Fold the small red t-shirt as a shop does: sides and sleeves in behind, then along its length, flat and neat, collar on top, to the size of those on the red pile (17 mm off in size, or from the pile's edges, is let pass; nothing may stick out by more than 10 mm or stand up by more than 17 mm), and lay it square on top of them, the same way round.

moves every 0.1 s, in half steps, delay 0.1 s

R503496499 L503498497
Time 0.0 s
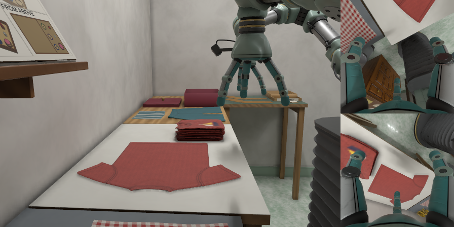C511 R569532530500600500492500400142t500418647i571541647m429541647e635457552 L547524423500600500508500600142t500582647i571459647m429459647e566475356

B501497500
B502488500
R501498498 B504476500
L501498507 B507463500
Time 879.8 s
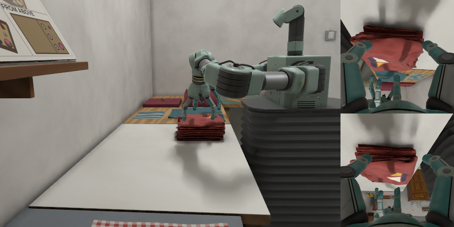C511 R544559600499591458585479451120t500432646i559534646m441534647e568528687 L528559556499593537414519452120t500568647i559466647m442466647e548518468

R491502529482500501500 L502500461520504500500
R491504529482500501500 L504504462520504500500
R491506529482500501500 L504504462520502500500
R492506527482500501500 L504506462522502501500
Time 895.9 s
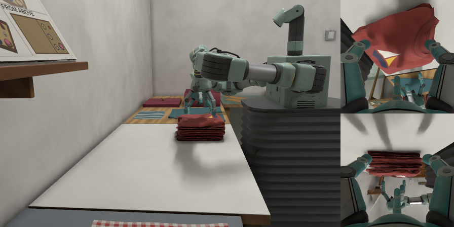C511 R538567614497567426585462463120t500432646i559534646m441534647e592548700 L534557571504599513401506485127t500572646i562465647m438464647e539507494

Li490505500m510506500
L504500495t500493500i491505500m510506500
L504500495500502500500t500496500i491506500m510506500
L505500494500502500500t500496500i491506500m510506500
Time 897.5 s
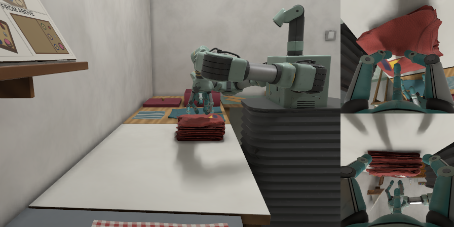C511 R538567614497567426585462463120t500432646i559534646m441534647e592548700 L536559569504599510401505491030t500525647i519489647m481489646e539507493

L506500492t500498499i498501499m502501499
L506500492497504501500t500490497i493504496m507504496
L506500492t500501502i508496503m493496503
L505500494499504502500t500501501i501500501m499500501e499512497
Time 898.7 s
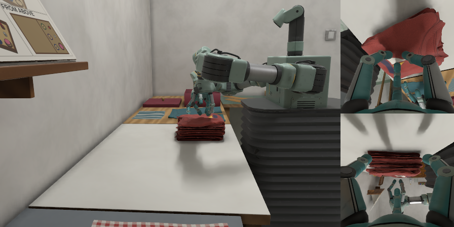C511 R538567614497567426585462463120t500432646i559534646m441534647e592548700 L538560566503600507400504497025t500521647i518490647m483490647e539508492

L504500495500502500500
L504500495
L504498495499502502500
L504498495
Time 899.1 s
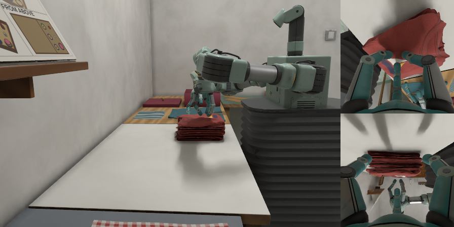C511 R538567614497567426585462463120t500432646i559534646m441534647e592548700 L538560566503600507400504497025t500521647i518490647m483490647e539508492

hold
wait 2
L503500499
L503502499499502497500
L503504497
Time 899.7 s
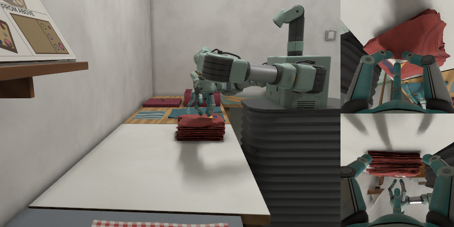C511 R538567614497567426585462463120t500432646i559534646m441534647e592548700 L538560565503600506400503498025t500521647i518490647m483490647e539508492

L503506497
L502508496
L501510498
L501510498
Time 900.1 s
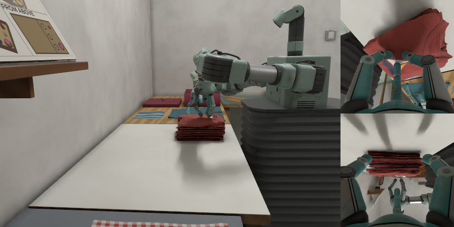C511 R538567614497567426585462463120t500432646i559534646m441534647e592548700 L538561565504600506400504499025t500521647i518490647m483490647e539509492

L503510499
L503512499
L503512499
L501514498
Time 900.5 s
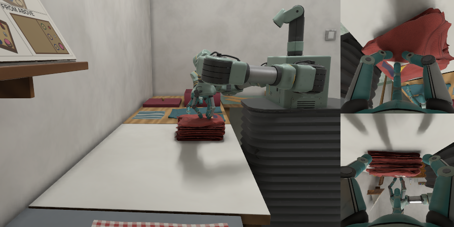C511 R538567614497567426585462463120t500432646i559534646m441534647e592548700 L538563565504600506400504499025t500521647i518490647m483490647e539510492

L502514496
L503514497
L503512497
L503512499
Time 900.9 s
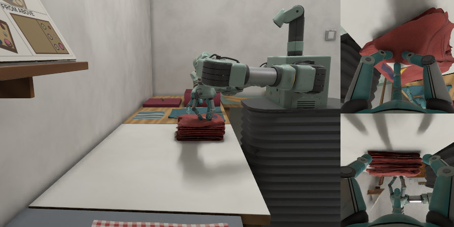C511 R538567614497567426585462463120t500432646i559534646m441534647e592548700 L538566565504600506400504499025t500521647i518490647m483490647e539513492

L501512498
L501512498
L501510498
L502510496
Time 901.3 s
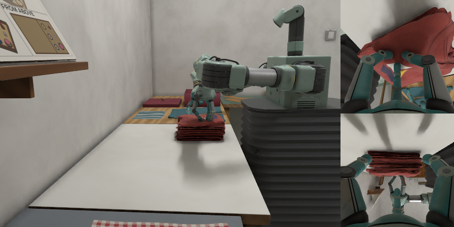C511 R538567614497567426585462463120t500432646i559534646m441534647e592548700 L538568565504600506400504499024t500520646i518490646m483490647e539514492

L503510497
hold
Lm499499500
Lt500501501i501499501
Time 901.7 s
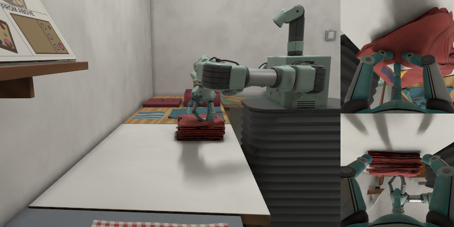C511 R538567614497567426585462463120t500432646i559534646m441534647e592548700 L538568565503600506400503499024t500520646i517490646m482490647e539515492

hold
hold
Lt500502501
hold
hold
Li502499502m499500501
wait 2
Lt500503501
hold
L501508498i502498501
hold
Lt500502502
hold
Lt500503502
L503508497i503499501
Lm499500500
hold
Lt500504501
hold
L503504497
L502498496
L502490496i502498502
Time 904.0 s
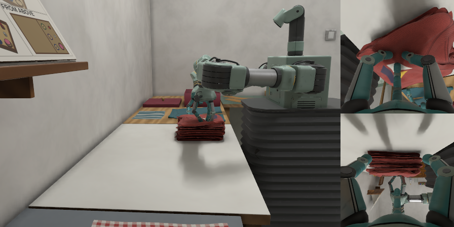C511 R538567614497567426585462463120t500432646i559534646m441534647e592548700 L538568565503600506400503499025t500520646i518490646m482490647e539515492

L501484498
L501478498m499499500
L503472499
L503474499m501500500
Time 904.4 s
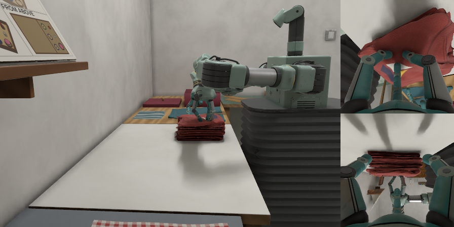C511 R537567614497567426585462463120t500432646i559534646m441534647e592548700 L538567565504600505400504499027t500522647i519489648m482490647e539513492

Lt500499500i500500499m501500500
Lt500498499i499501499
Lt500497499
Lt500498499i499501499
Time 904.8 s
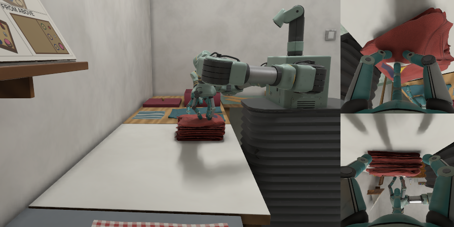C511 R538567614497567426585462463120t500432646i559534646m441534647e592548700 L538564565504600506400504499026t500521647i519489647m482489647e539511492

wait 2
L501484498499496502500t500508500i507496500m493496500
L501474498499492502500t500517500i515492500m485492500
L501466498499488502500t500524500i521488500m479488500
L501466498499484502500t500526500i524486500m476487500
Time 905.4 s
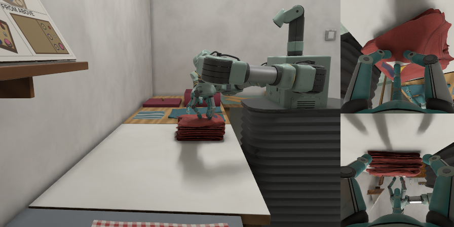C511 R538567614497567426585462463120t500432646i559534646m441534647e592548700 L538562565504600505400504497038t500528647i523487647m477486647e539509492

L501468498497484501500t500522500i520488500m480488500
L501470498497482501500
L501472498497482501500
L500472500497482501500
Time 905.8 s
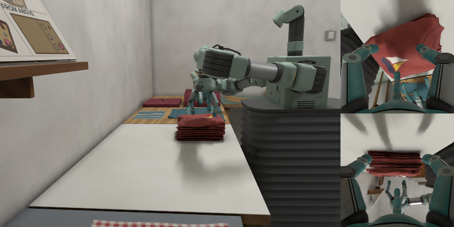C511 R538567614497567426585462463120t500432646i559534646m441534647e592548700 L538558565502600505401503489095t500556647i548472647m453472647e540504493

L498472499497482501500
L496472498497482501500
L496476498497482501500m499500500
L496478498497482501500
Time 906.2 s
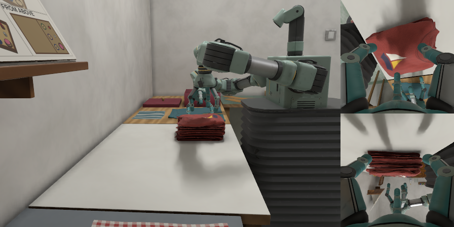C511 R538567614497567426585462463120t500432646i559534646m441534647e592548700 L537554565501600503402502480099t500558647i550471647m450471647e541499493

L496480498497484501500
L496480500499484502500
L496482500499484502500
L496486500499484502500
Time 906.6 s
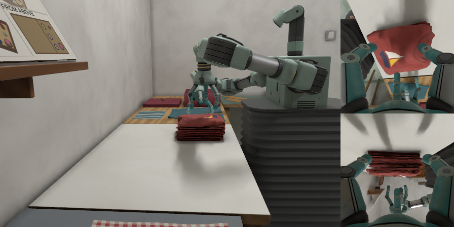C511 R538567614497567426585462463120t500432646i559534646m441534647e592548700 L536551566501600502405501470099t500558647i550471647m450471647e542494494

L495488498497486501500
L495492498497488501500
L496494498497488501500
L496494500500490500500
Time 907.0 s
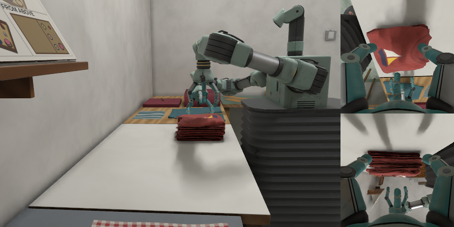C511 R538567614497567426585462463120t500432646i559534646m441534647e592548700 L535549566500600501407500463099t500558647i550471647m450471647e542492495

L496494500500490500500
L496496498500492500500
hold
L501498498
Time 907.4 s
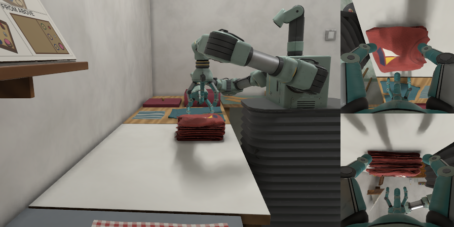C511 R538567614497567426585462463120t500432646i559534646m441534647e592548700 L534549566500600501409500458099t500558647i550471647m450471647e543491496

hold
hold
R502494496503500499500 L501496492
R502490496506500501500 L503496484502500501500
R502484495509500500500 L502494475504498500500
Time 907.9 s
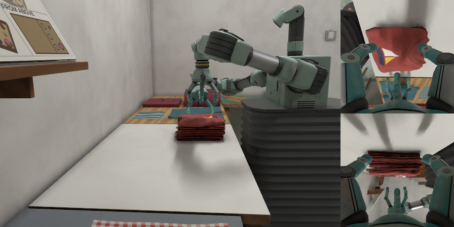C511 R538567614497567426585462463120t500432646i559534646m441534647e592548700 L534549566500600500410500457099t500558647i550471647m450471647e543491496

R501482492511500500500 L502494470e502516466
R502480490513500499500 L500494465506498501500
R500480489513500499500 L500494461506500501500
R501478487515500500500 L500492456506500501500
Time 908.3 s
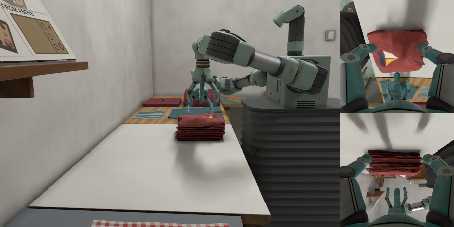C511 R538565614498571430585464461120t500432646i559534646m441534647e589545699 L534548562500600503410501457099t500558647i550471647m450471647e544493489

R501478487515500500500 L501492454507500499500
R502474486517500501500 L501490452507500499500
R500474485518500499500 L500492450509500500500
R502474481520500500500 L500492450509500500500
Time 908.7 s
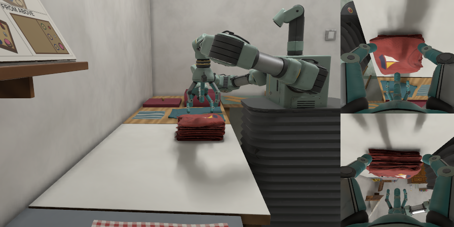C511 R537562612498577436585468458120t500432646i559534646m441534647e584541697 L534547555500600507410503457099t500558647i550471647m450471647e546495481

R500474480521500498500 L499492449509498500500
R501474478521500498500 L500492450507498499500
R499474478521500498500 L500492452507498499500
R500476476522500499500 L501492452507500499500
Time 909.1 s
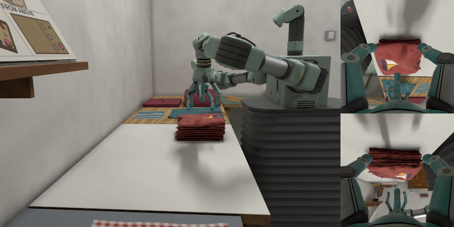C511 R537559610498582443585471455120t500432646i559534646m441534647e579536695 L534546548500599511410505456099t500558647i550471647m450471647e549496474

R501476474522500501500 L502492457506500501500
R501478474522500501500 L501492459506500501500
R501478474522500499500 L501494463506500501500
R500480471522500499500 L501494468
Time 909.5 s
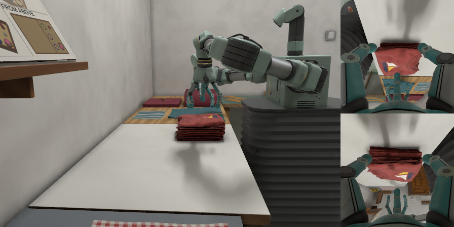C511 R537556606498589454585477452120t500432646i559534646m441534647e570528689 L533545541500599515410507456099t500558647i550471647m450471647e553499465

R500480471524500500500 L501494474504500500500
R499480469524500500500
R499480467524500500500 L502496490
R499482467522500499500
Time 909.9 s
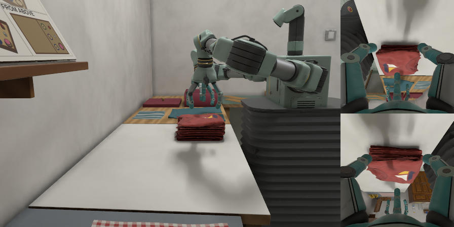C511 R537553603499593464585482450120t500432646i559534646m441534647e565522684 L533545537500599517410508457099t500558647i550471647m450471647e555500462

R500484465522500499500 L503498499
R500484465521500498500
R498484464520502500500
R498486464520502500500
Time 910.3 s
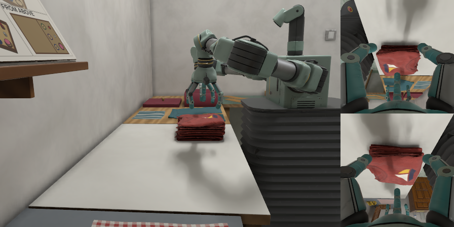C511 R536551597500597477584488448120t500432646i559534646m441534647e558512674 L533545537500599517410508457099t500558647i550471647m450471647e555500462

R500488465520500500500
R500488465520500500500
R499490467518500499500
R499490469515500500500
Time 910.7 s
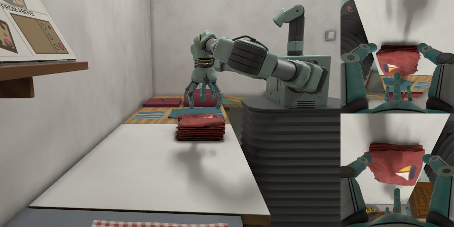C511 R536550593500599486584493447120t500432646i559534646m441534647e554507667 L533545537500599517410508456099t500558647i550471647m450471647e555500462

R500492470515500500500
R500492471513500499500
R501492474513500499500
R500494476511500500500
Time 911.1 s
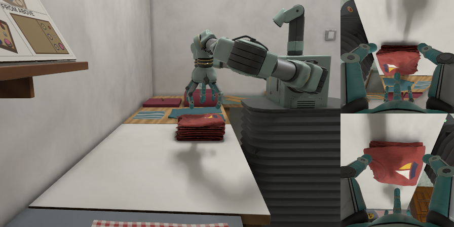C511 R535549588500600494584497446120t500432646i559534646m441534647e551501659 L533545537500599517410508456099t500558647i550471647m450471647e555500462

R500494480509500500500
R501496487506500501500
hold
hold
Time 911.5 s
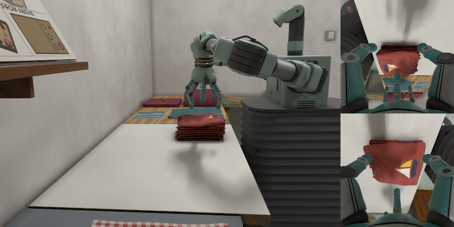C511 R535548585500600500584500446120t500432646i559534646m441534647e550498653 L533545537500599517410508457099t500558647i550471647m450471647e555500462

R502498501
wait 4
L501496503
hold
hold
hold
R502500501t500508500i495498500m503499499
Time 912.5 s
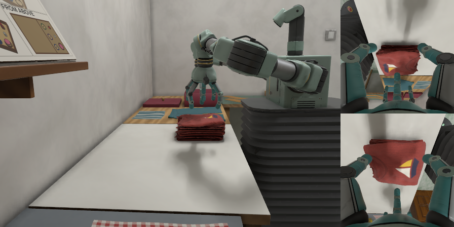C511 R535548584500600500584500446120t500432646i559534646m441534647e550498652 L533545537500599517410508456099t500558647i550471647m450471647e555500462

R499502502498500499500t500516500i489494500m509495499 L504498502
R498504504496500500500t500514500i489494500m510494499
R496504505t500507500i489493500m511494500
R495504506496500500500i489493500m511493500
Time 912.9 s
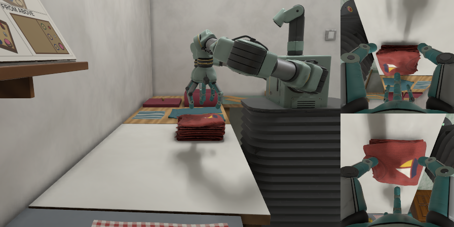C511 R535549584500600499584499446096t500446646i549528646m450529646e550498653 L533545537500599517410508457099t500558647i550471647m450471647e555500462

R496504505496500500500t500501500i489494500m511493500e498526510
R495506506493500501500t500504500i489494500m511494500
R495508506t500507500i490494500m511494500
R492510508493500501500t500510500i490494500m510494500
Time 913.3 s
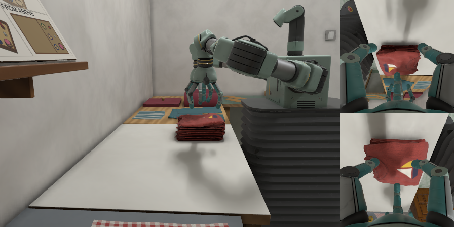C511 R533550585500600496584498446072t500450647i535520646m464521646e550502655 L533545537500599517410508456099t500558647i550471647m450471647e555500462

R492510508493500501500t500512500i490494500m510494500
R492510508493500501500t500512500i490495500m510494500
R492510508493500501500t500512500i496498500m504498500
R492510508493500501500t500512500i496498500m504498500
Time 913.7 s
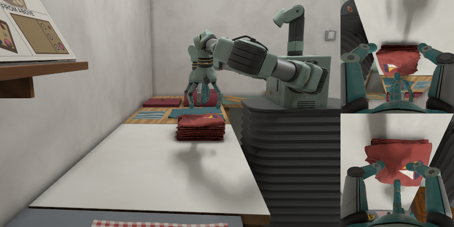C511 R532552586500600493584497446048t500463647i525515646m474515646e550505657 L533545537500599517410508456099t500558647i550471647m450471647e555500462

R492512508491500500500t500502499i497498499m503498499
R492512508491500500500t500508497i486492495m514492495
R492512508491500500500t500502500i499499500m501499500
R490512507493500501500t500511498i491495497m509495497
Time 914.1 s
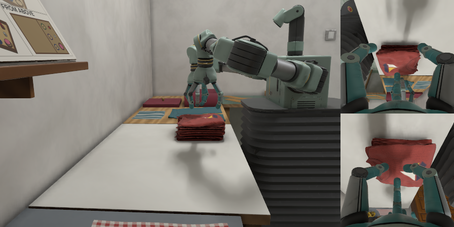C511 R531554587500599489584494446030t500472645i517510644m482510644e550509659 L533545537500599517410508456099t500558647i550471647m450471647e555500462

R490510507493500501500t500499502i506503503m495503503
R490512507493500501500t500501500i499499500m502499500
R491512509491500500500t500497501i506504502m494503502
R492512508t500499501
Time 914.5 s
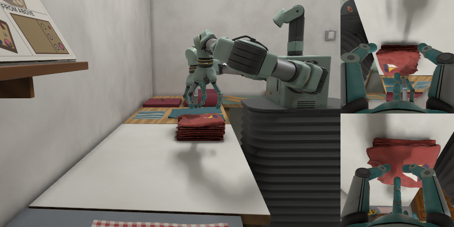C511 R529556588499599485584493447029t500475646i518510645m482510645e551513661 L533545537500599517410508456099t500558647i550471647m450471647e555500462

R492510508492498499500
R493508506493498501500i502501501
R492508508493500501500
R493508506493500501500
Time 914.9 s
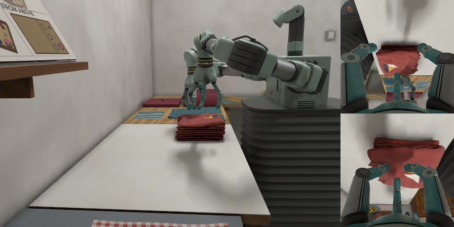C511 R527558589500598481585490447036t500474647i522513646m478512646e551517663 L533545537500599517410508456099t500558647i550471647m450471647e555500462

R495508506
R496508505496500500500
R496506505496500500500
R496504505496500500500
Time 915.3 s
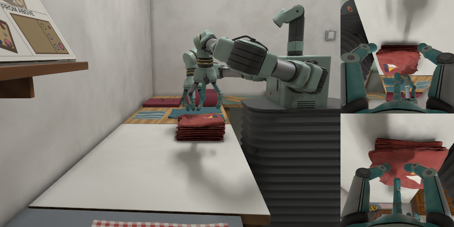C511 R526560589499597478585489448036t500474647i522513647m478512646e552520665 L533545537500599517410508456099t500558647i550471647m450471647e555500462

R497504503496500500500
hold
hold
hold
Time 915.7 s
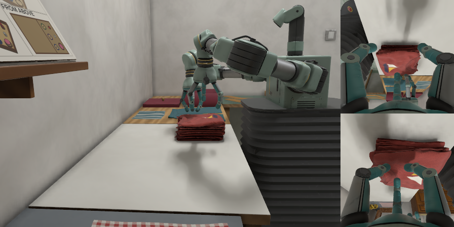C511 R525560590499597476584488448036t500474647i522513647m478512646e553522666 L533545537500599517410508456099t500558647i550471647m450471647e555500462

hold
R502500501
R501502503
R501506503
R501510503
R502512501
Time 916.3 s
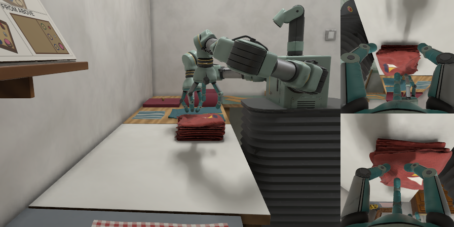C511 R525561590499597476585488448036t500474647i522513647m478512646e553523666 L533545537500599517410508456099t500558647i550471647m450471647e555500462

R502514501
R503514499
R503514499
R502514501
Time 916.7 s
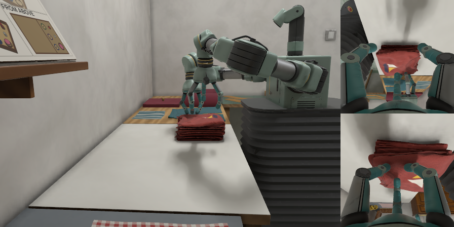C511 R525563590499597476585488448036t500474647i522513647m478512646e553524666 L533545537500599517410508456099t500558647i550471647m450471647e555500462

R502512501
R502512501
R502512501
R502510501
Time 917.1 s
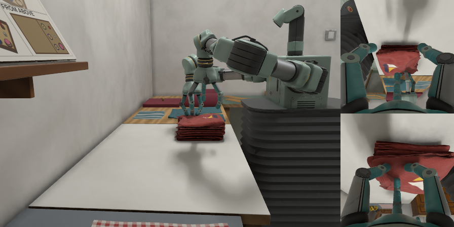C511 R525566590499597476585488448036t500474647i522513647m478512646e553526666 L533545537500599517410508456099t500558647i550471647m450471647e555500462

R500506500
R500502500
hold
hold
hold
